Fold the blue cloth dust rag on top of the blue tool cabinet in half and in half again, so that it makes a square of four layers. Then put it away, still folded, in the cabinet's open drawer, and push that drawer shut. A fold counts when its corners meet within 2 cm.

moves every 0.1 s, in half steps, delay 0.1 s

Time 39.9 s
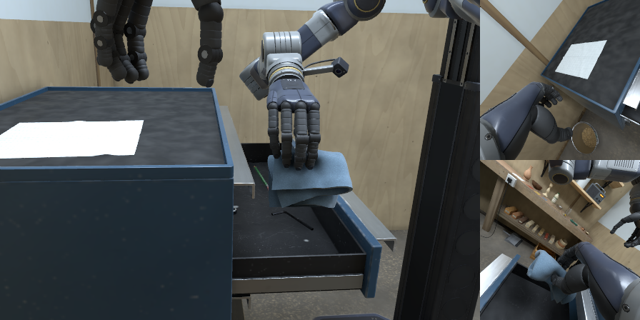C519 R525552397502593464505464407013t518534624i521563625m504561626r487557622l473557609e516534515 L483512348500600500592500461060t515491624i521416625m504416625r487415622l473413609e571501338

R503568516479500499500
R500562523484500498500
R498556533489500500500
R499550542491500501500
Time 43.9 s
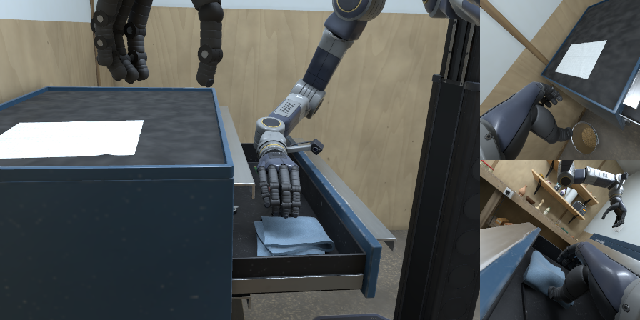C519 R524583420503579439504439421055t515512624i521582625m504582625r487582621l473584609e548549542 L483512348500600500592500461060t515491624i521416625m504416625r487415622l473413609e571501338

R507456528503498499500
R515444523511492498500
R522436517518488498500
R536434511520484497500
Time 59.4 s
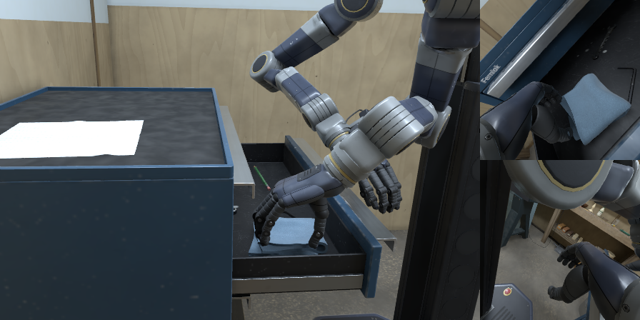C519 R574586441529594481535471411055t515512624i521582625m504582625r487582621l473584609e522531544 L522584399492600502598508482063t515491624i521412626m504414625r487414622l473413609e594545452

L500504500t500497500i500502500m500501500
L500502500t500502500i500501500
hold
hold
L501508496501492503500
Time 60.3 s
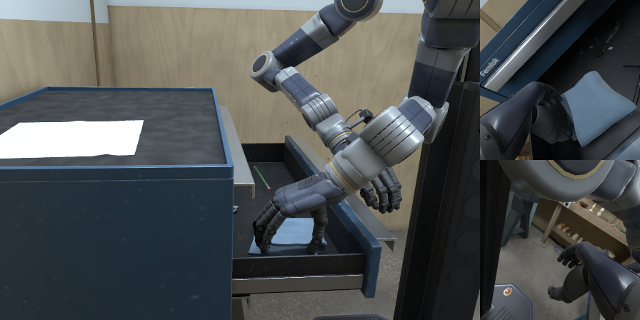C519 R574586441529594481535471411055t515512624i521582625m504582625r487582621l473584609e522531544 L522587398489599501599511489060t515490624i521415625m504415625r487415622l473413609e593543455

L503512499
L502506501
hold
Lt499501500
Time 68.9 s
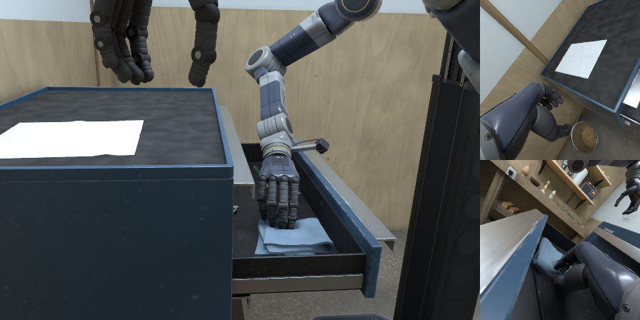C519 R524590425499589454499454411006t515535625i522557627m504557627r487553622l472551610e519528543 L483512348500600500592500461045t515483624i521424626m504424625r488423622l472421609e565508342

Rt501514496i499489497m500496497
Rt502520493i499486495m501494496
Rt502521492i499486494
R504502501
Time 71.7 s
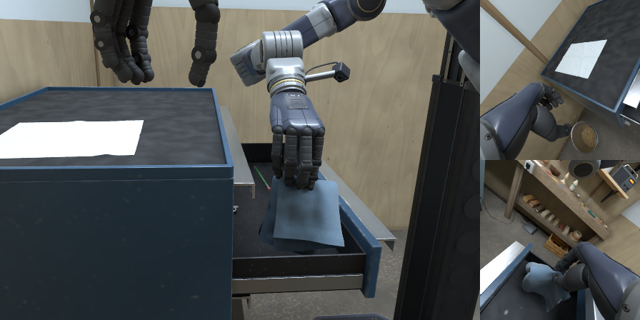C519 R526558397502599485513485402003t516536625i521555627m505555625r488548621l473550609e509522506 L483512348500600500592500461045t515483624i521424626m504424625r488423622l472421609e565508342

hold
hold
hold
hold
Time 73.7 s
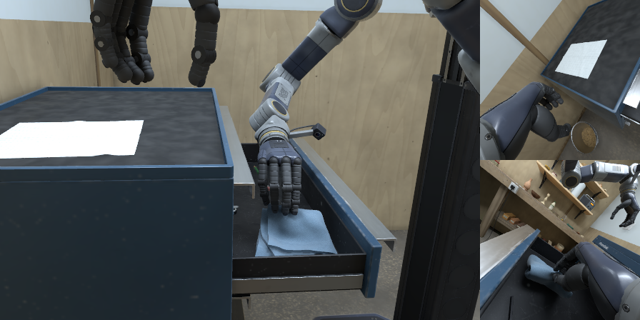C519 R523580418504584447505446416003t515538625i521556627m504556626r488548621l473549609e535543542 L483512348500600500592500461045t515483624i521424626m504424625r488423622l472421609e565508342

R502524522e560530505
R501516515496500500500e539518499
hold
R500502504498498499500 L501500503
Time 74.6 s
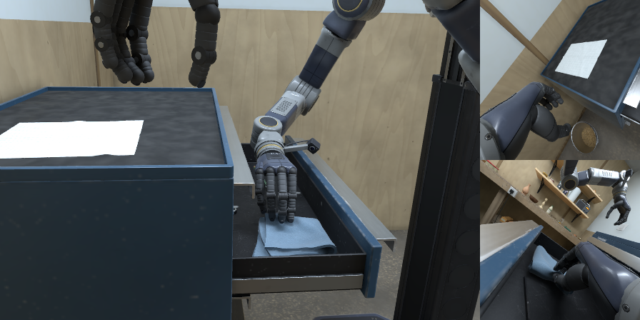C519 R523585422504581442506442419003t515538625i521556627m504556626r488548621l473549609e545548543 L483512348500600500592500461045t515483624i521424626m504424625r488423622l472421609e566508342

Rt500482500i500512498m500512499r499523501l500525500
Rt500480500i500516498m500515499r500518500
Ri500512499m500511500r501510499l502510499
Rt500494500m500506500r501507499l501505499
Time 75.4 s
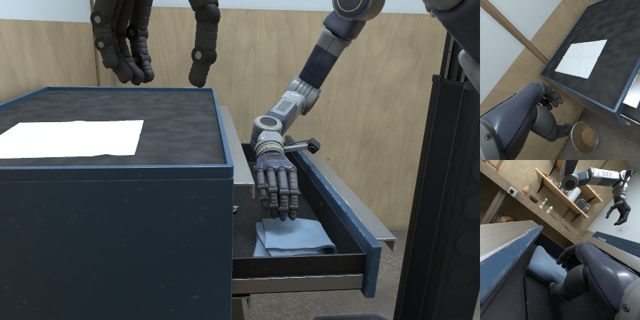C519 R523585422504581442506442419040t515519624i521574625m504574625r488575622l473577609e545548543 L483512348500600500592500461045t515483624i521424626m504424625r488423622l472421609e566508342

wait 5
R503498503
R501490509
R500482517
R501476520502504501500
R503474520506510500500
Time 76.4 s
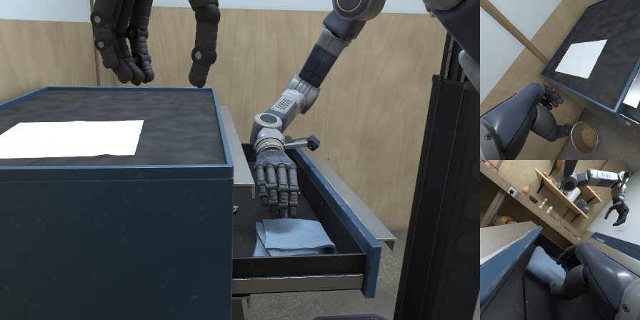C519 R523583423504581442506442419040t515519624i521574625m504574625r488575622l472577609e545547545 L483512348500600500592500461045t515483624i521424626m504424625r488423622l472421609e566508342

R504480512509512499500e440452529
R505486504506512500500e427446518
R513486499503510499500e481484506
R511486498503512499500e553536496
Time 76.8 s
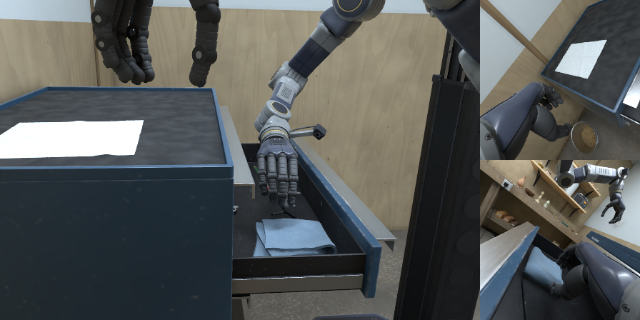C519 R523579426500584446499446416040t515519624i521574625m504574625r488575622l472577609e534537551 L483512348500600500592500461045t515483624i521424626m504424625r488423622l472421609e566508342

R507486498509518499500e604568479
R503486497513524499500
R504484495515528499500
R504484495515526501500
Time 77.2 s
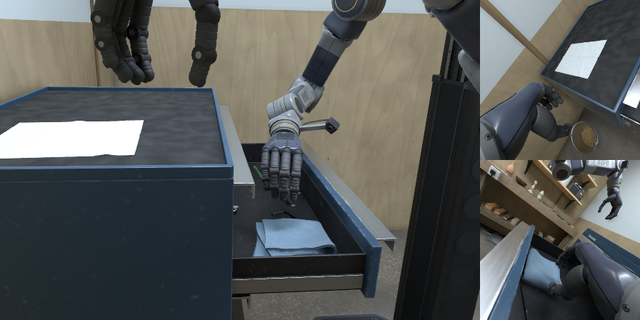C519 R525577425494587451487451414040t515519624i521574625m504574625r488575621l472577609e552549547 L483512348500600500592500461045t515483624i521424626m504424625r488423622l472421609e566508342

R501484496511522500500
R501488496509516499500
R503492499506510500500
hold
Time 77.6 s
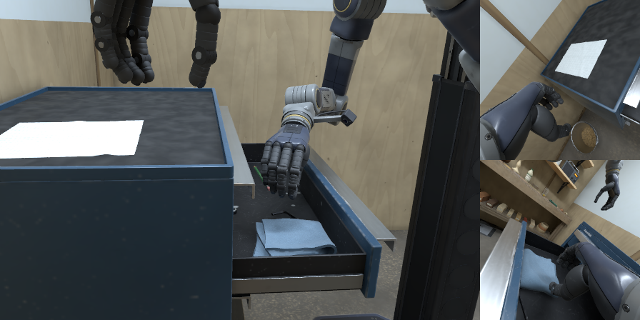C519 R525574424488591460472458413040t515519624i521574625m504574625r488575621l472577609e565555538 L483512348500600500592500461045t515483624i521424626m504424625r488423622l472421609e565508342

hold
hold
Rt504502501i500504501m500501500
Rt528516498i501521500m500513503r499505501l500501500
Rt548537486i503546490m500538501r498520501l497508499
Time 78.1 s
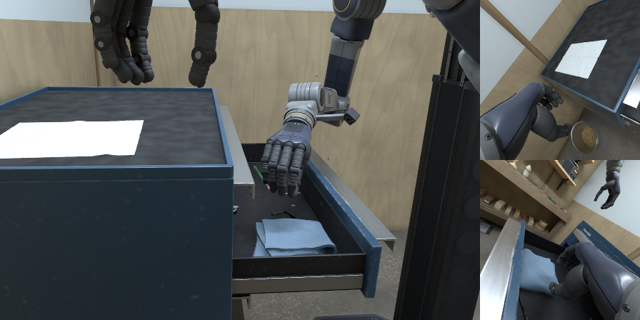C519 R525573424487591462471459413040t516520624i521575625m504574625r488575621l472577609e566555537 L483512348500600500592500461045t515483624i521424626m504424625r488423622l472421609e565508342

Rt548556468i505555479m500560490r497542496l493521495
Rt522564456i504544477m501559479r496555483l490534485
Rt496552461i503526481m501536482r497544481l491535479
Rt485531477i501511490m501514490r498524485l495522485
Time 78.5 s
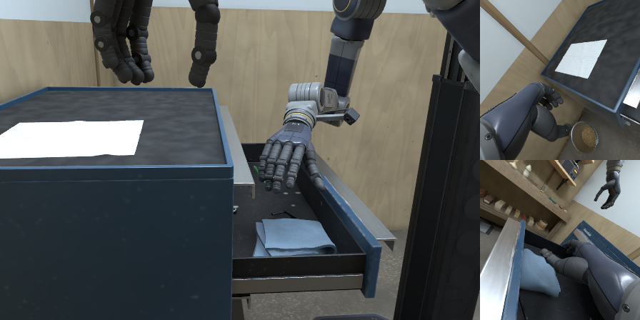C519 R525573424487591462471459413045t572572597i525631609m504633619r485616619l466597605e566555537 L483512348500600500592500461045t515483624i521424626m504424625r488423622l472421609e565508342

Rt491510492i499500499m500502498
Rt496495505i493478518m499479512r500494504l500500501
Rt494479513i490446528m499433514r502451517l501482511
Rt483465513i493419522m501404482r506411495l510440510
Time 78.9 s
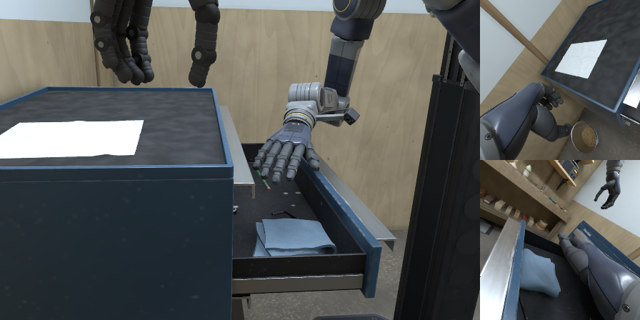C519 R525573424487591462471459413024t559601576i524636605m504642612r483638605l461619590e566555537 L483512348500600500592500461045t515483624i521424626m504424625r488423622l472421609e565508342

Rt470455502i497428508m503422455r507415462l515423481
Rt471463494i501456497m502463453r505450449l513441462
Rt481476494l508478462
Rt492490496i500496499m500499492l504497483
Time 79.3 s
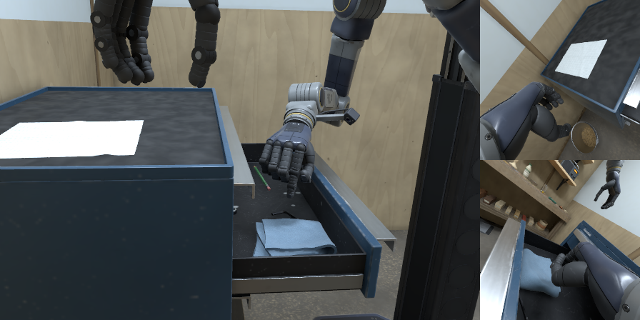C519 R525573424487591462471459413000t532557585i517553626m506544582r490542581l474541580e566555537 L483512348500600500592500461045t515483624i521424626m504424625r488423622l472421609e565508342

Rt496497498i500497499r500500494l502500494
R498502493500504500500t497498498i500497499l501500496
R494508476500512500500t498498499i500498500
R490514458503520499500
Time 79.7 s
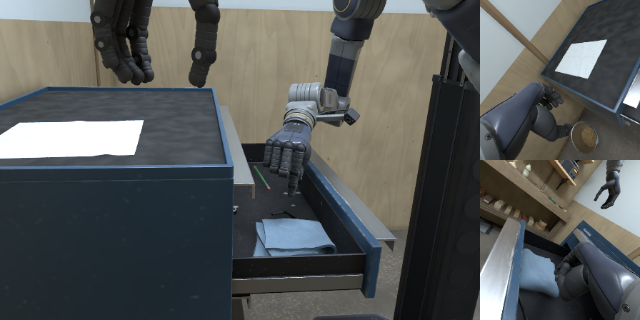C519 R525574423486591462470459414000t522546581i517547624m506543574r490540567l478538561e567555536 L483512348500600500592500461045t515483624i521424626m504424625r488423622l472421609e565508342

R484518441505528498500i500501500
R477522434505532498500
R470524436503532497500
R464524446503528499500
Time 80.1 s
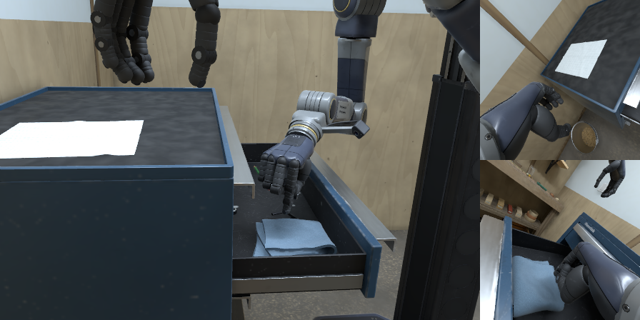C519 R521578412481593468453463420000t522544580i518546624m506543574r490540566l478539559e576558517 L483512348500600500592500461045t515483624i521424626m504424625r488423622l472421609e565508342

R458522457502522501500i500502501
R460518470500516500500
R468512482500510500500
R480508490499506502500
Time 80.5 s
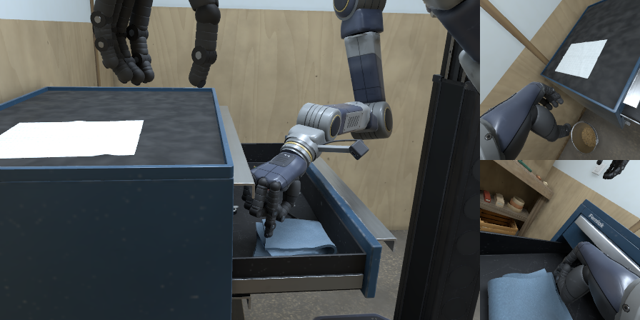C519 R512583401478594473440465428000t522544580i518547624m506543574r490540566l478539559e584556498 L483512348500600500592500461045t515483624i521424626m504424625r488423622l472421609e565508342

hold
hold
R501498503
hold
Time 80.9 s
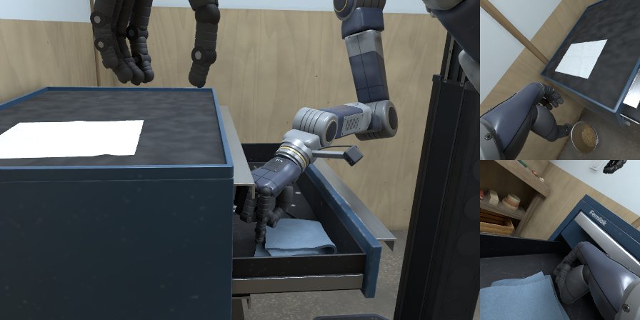C519 R510584400477593473438464430000t522544580i518548625m506543574r490540566l478539559e584555494 L483512348500600500592500461045t515483624i521424626m504424625r488423622l472421609e565508342

R497504501
R490514503503500499500
R488522504
R492524505
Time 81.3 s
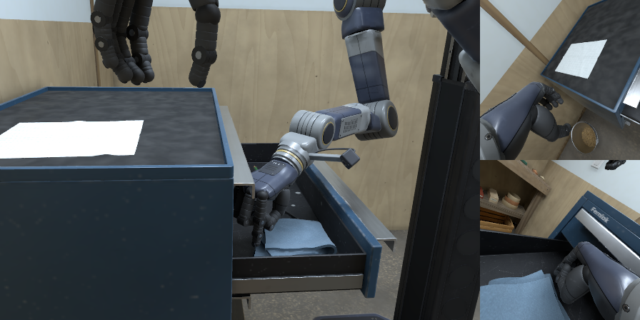C519 R508586400477594474438465429000t522544580i518548625m506543574r490540566l478539559e584554493 L483512348500600500592500461045t515483624i521424626m504424625r488423622l472421609e565508342

R496520505
R499516502
R502510501
R504504501
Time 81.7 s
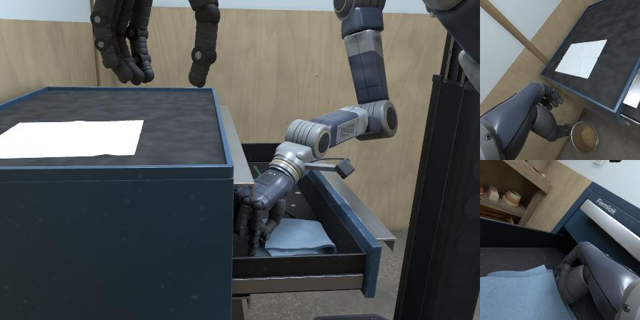C519 R507591400477594474438466429000t522544580i518548625m506543574r490540566l478539559e583554493 L483512348500600500592500461045t515483624i521424626m504424625r488423622l472421609e565508342

R506500500
R511500498
R514498497i499500500
R514498497
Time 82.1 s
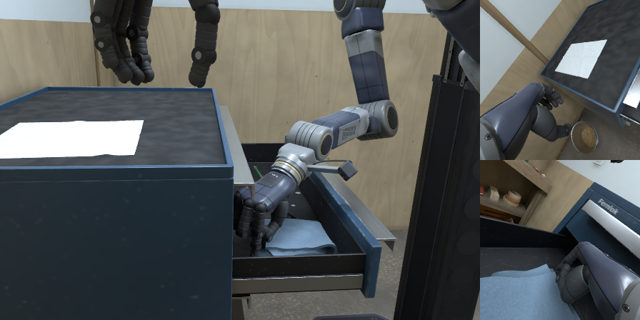C519 R508591400477594474438465429000t522544580i518548625m506543574r490540566l478539559e584554493 L483512348500600500592500461045t515483624i521424626m504424625r488423622l472421609e565508342

R516498497
R516500497
R515500499
R515498501
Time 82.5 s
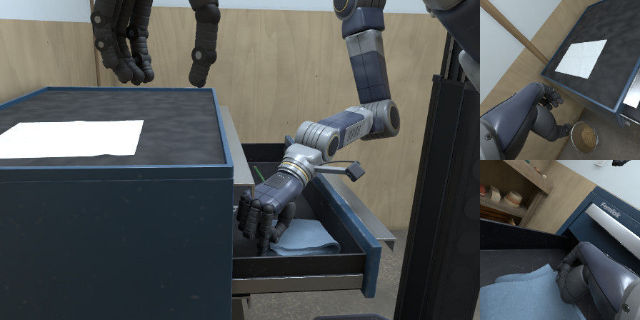C519 R511591399477594474438465429000t522544580i517548625m506543574r490540566l478539559e585554494 L483512348500600500592500461045t515483624i521424626m504424625r488423622l472421609e565508342

R512498502
R510498502
R506500500
R504500501
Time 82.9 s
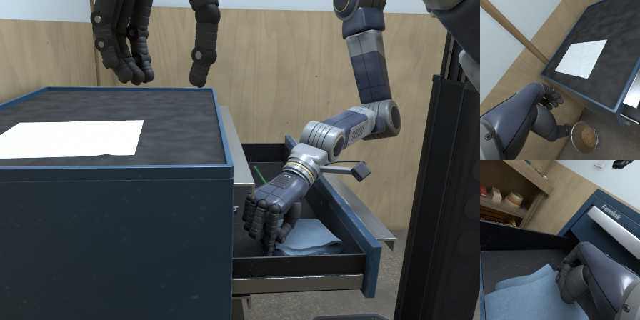C519 R513591399477594474438465429000t522544580i517548625m506543574r490540566l478539559e586554494 L483512348500600500592500461045t515483624i521424626m504424625r488423622l472421609e565508342

hold
hold
R506498502
R510498502
R512500502
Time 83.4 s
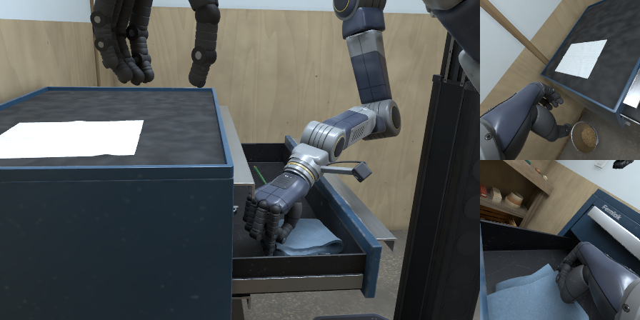C519 R514591399477594474438465429000t522544580i517548625m506543574r490540566l478539559e587554495 L483512348500600500592500461045t515483624i521424626m504424625r488423622l472421609e565508342

R510500502
R511500500
R511500500
R508500501
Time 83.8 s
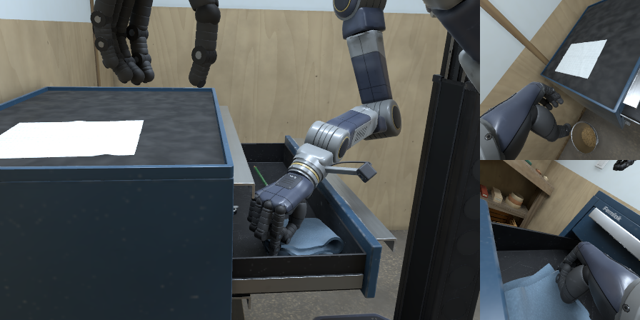C519 R516591398477594474438465429000t522544580i517548625m506543574r490540566l478539559e587554495 L483512348500600500592500461045t515483624i521424626m504424625r488423622l472421609e565508342

Ri500499500
R503498503
hold
hold
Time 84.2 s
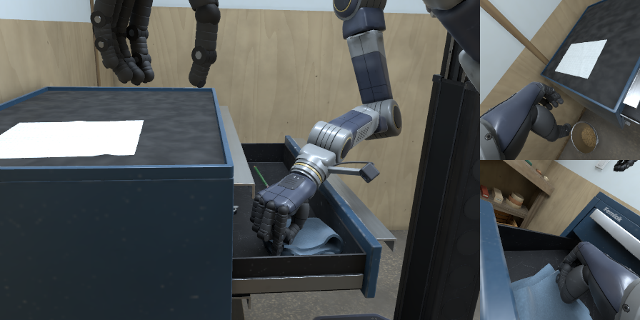C519 R517591398477594474438465429000t522544580i517548624m506543574r490540566l478539559e587555496 L483512348500600500592500461045t515483624i521424626m504424625r488423622l472421609e565508342

hold
R502492501
R497486501
R489480500e495500492
R482474502e492498488
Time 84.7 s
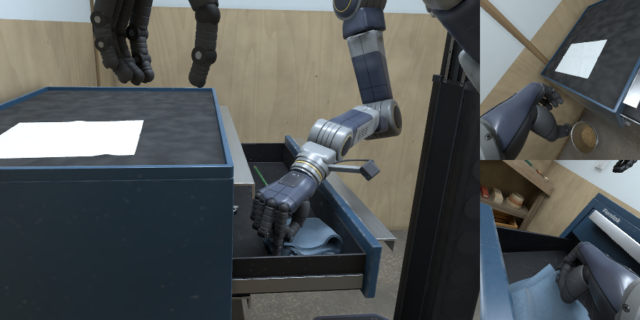C519 R517590398477594474438466429000t522544580i517547624m506543574r490540566l478539559e587554495 L483512348500600500592500461045t515483624i521424626m504424625r488423622l472421609e565508342

R481468512e491500497
R487462525
R497464544
R508468558
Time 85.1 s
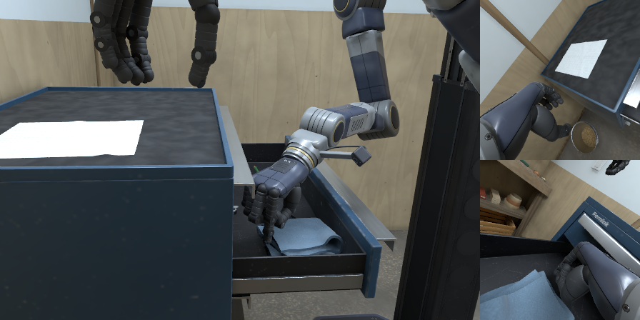C519 R513583401477594474438465429000t522544580i517547624m506543574r490540566l478539559e585555496 L483512348500600500592500461045t515483624i521424626m504424625r488423622l472421609e565508342

R514478561
R514486550500502500500i500501500
R510494529
R505498510500500500500i500501500
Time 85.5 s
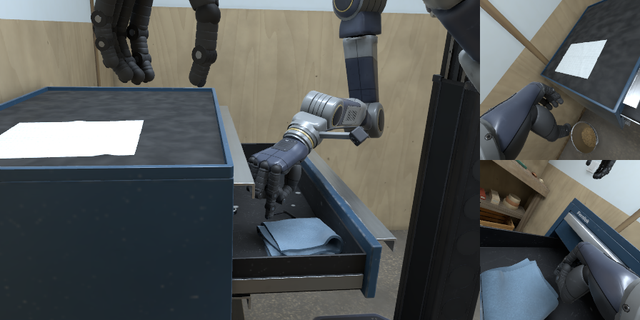C519 R515578412477594474438465430000t522544580i517547624m506543574r490540566l478539559e581558510 L483512348500600500592500461045t515483624i521424626m504424625r488423622l472421609e565508342

Ri500499500
Ri500498499
Ri500498500
R504498506500492500500i500501500
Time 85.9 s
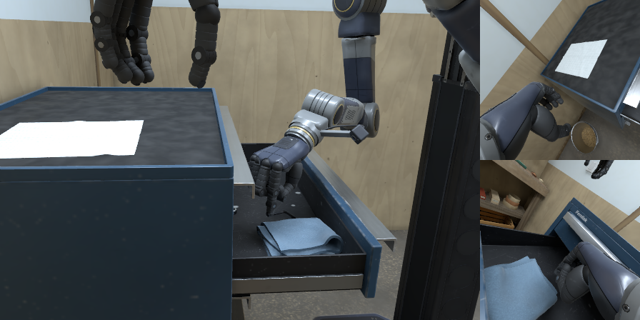C519 R515578413477594474438465430000t522544580i517547624m506543574r490540566l478539559e580558512 L483512348500600500592500461045t515483624i521424626m504424625r488423622l472421609e565508342

R507498509500484500500i500500501
R510498514500476500500i500501500
R513498518500472500500
R515496518500468500500
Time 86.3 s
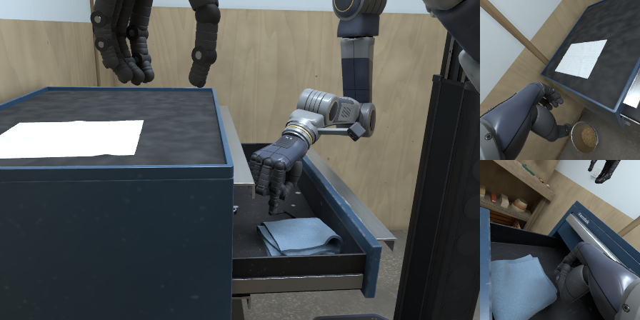C519 R516578415480594472446466423000t522544580i517547624m506543574r490540566l478539559e578558515 L483512348500600500592500461045t515483624i521424626m504424625r488423622l472421609e565508342

R515498516500468500500
R515498516500468500500
R515496518500468500500
R515496518498468499500
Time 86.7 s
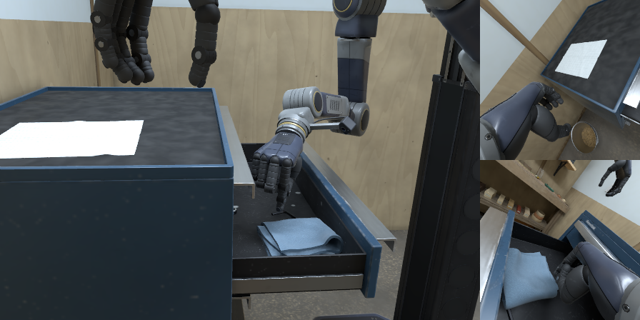C519 R519578418487594468465466413000t522544580i518545624m506543574r490540566l478539559e575558520 L483512348500600500592500461045t515483624i521424626m504424625r488423622l472421609e565508342

R515498516499468497500
R515498516501468498500
R516496514500466500500e517500455
R513496516500470500500e512498455
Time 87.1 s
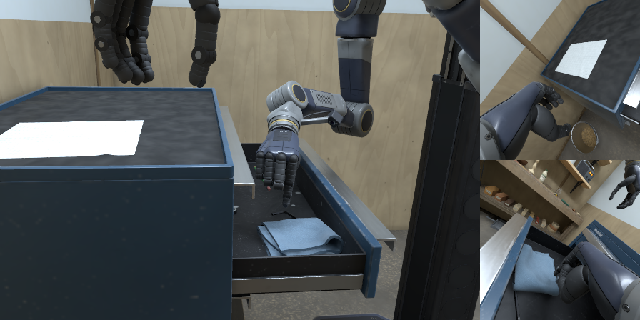C519 R522577421496594466487466407000t522544580i518545624m506543574r490540566l478539559e577558516 L483512348500600500592500461045t515483624i521424626m504424625r488423622l472421609e565508342

R512498515500474500500
R511500510500478500500
R507498509500486500500
R504498506500492500500
